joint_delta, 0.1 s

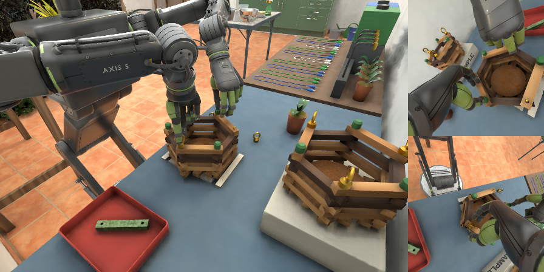R joints 103 24 -96 85 118 -83 -67, 463 -69 152, 20 -28 -94, -56 75 -34, 33, tips 15 23 124, 23 71 125, 6 71 125, -10 40 66, -21 39 59. L joints 110 45 -107 113 80 -52 40, 482 104 147, -1 -1 -100, -83 56 1, 34, tips 15 -22 124, 24 -71 125, 7 -71 125, -10 -40 66, -21 -39 60. Torso joints 393. Base. Camera 758 -379 482, -45 64 -62, 83 56 -3

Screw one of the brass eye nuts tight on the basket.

R492494509492499478443493t500504500i500496500m500496500r500500500l500500500 L493502495504485508508497t501497499i500500500m500500500r500500499l501501500 B500500500
